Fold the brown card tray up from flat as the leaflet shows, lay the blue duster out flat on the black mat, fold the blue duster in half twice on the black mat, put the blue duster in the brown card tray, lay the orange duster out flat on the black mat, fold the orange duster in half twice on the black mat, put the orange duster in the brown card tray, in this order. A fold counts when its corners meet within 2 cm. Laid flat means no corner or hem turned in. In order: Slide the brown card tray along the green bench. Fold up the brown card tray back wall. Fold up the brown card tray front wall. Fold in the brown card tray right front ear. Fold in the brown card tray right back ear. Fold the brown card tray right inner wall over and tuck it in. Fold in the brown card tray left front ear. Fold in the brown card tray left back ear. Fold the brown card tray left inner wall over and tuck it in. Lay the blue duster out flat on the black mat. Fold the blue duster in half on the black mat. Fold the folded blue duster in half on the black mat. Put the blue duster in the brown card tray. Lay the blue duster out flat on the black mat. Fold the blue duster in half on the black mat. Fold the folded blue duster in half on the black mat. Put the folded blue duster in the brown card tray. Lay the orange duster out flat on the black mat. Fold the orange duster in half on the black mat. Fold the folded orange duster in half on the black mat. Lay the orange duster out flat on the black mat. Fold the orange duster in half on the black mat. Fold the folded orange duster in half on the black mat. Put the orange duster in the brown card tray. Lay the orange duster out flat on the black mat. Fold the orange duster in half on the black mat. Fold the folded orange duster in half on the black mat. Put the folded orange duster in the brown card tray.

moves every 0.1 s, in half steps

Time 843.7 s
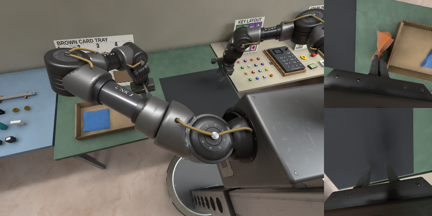C561 R604688413500600500480500598039e653587395 L489674363510599502403511479003e446578321

hold
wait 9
L494502497500500498500
L487504496
L479506494501500496500
L473508493503502494500
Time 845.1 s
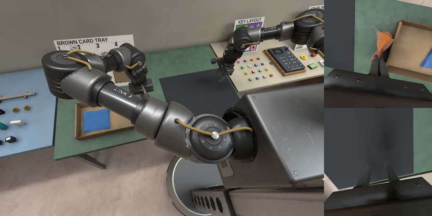C561 R604688413500600500480500598039e653587395 L487675363512599503403512479003e445579319

L469508491503500492500
L469508491501500494500
L469508493501500494500
L469508493501500494500e489500472
L469506493503500492500
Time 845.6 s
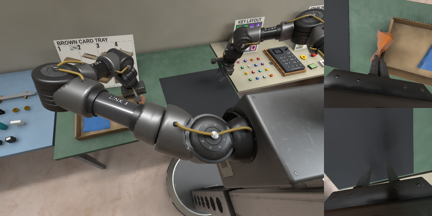C561 R604688413500600500480500598039e653587395 L479677361517598504404518479003e441581310

L469506493503500492500
L469508493501500494500
L469512493501500494500
L471512493
L469514493501500494500
